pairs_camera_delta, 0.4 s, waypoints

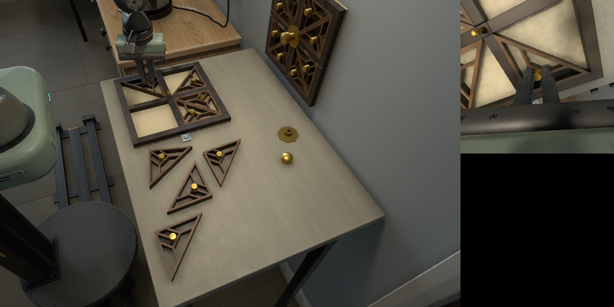R -221 -202 847, -4 62 78, -100 5 -8, 11. Camera 1403, 4 -62 -79

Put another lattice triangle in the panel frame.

position x=-1 y=+0 z=+1 rotation rx=-0.2 ry=+0.0 rz=+0.0 grip=+19
